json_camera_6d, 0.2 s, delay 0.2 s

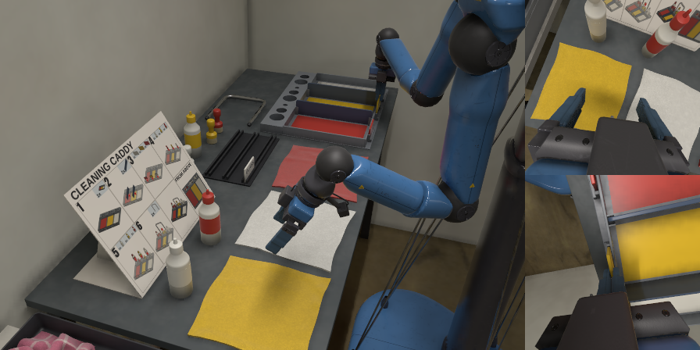R 444 -298 1879, 0 83 56, -94 -18 27, 4. L 34 127 1115, -49 66 56, 19 -55 81, 94. Base. Camera 1708, 0 -83 -56
{"right": {"position": [0.444, -0.298, 1.879], "rotation": [-0.328, 0.527, -0.784, -0.945, -0.180, 0.274], "gripper": 0.004}, "left": {"position": [0.034, 0.127, 1.115], "rotation": [-0.849, -0.507, -0.148, 0.186, -0.549, 0.815], "gripper": 0.094}, "base": [0.000, 0.000, 0.000]}

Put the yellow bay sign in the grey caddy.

{"right": {"position": [0.444, -0.295, 1.880], "rotation": [-0.328, 0.528, -0.783, -0.945, -0.181, 0.274], "gripper": 0.000}, "left": {"position": [0.033, 0.128, 1.115], "rotation": [-0.849, -0.507, -0.148, 0.186, -0.549, 0.815], "gripper": 0.094}, "base": [0.000, 0.000, 0.000]}
